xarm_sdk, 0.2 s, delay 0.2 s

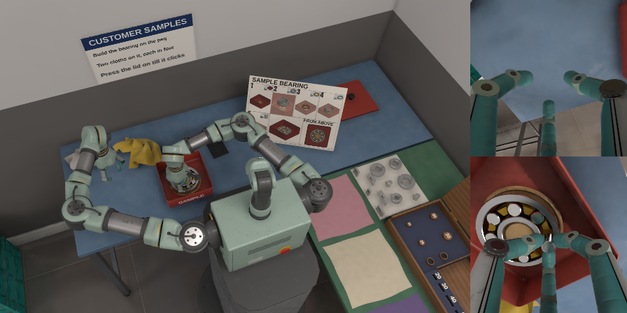R 393 191 61, 1 0 -100, -35 94 -1, 14, tips 0 -16 145, 13 7 145, -12 7 145. L 485 438 165, 0 0 -100, 12 -99 0, 45, tips 0 30 147, 27 -15 146, -26 -15 147. Base. Camera -448 269 1560, 50 -19 -84, -35 -94 1
right.set_servo_cartesian([393.1, 190.8, 61.0, -179.6, 0.2, -159.5])
right.set_gripper_position(81)
right.move_thumb(0.0, -15.6, 145.1)
right.move_index(12.6, 7.2, 144.6)
right.move_middle(-12.2, 7.2, 144.6)
left.set_servo_cartesian([485.1, 437.6, 165.3, -179.7, 0.0, 6.8])
left.set_gripper_position(267)
left.move_thumb(0.0, 30.2, 146.9)
left.move_index(26.6, -15.4, 146.5)
left.move_middle(-26.2, -14.6, 146.7)
base.move(0.0, 0.0, 0.0)

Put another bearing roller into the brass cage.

right.set_servo_cartesian([394.2, 190.1, 58.7, -179.7, 0.3, -159.5])
right.set_gripper_position(0)
right.move_thumb(0.0, -10.2, 142.8)
right.move_index(6.1, 3.6, 141.5)
right.move_middle(-5.7, 3.5, 141.6)
left.set_servo_cartesian([484.7, 438.0, 165.4, -179.8, 0.0, 6.8])
left.set_gripper_position(265)
left.move_thumb(0.0, 30.2, 147.0)
left.move_index(26.4, -15.5, 146.5)
left.move_middle(-26.6, -14.7, 146.8)
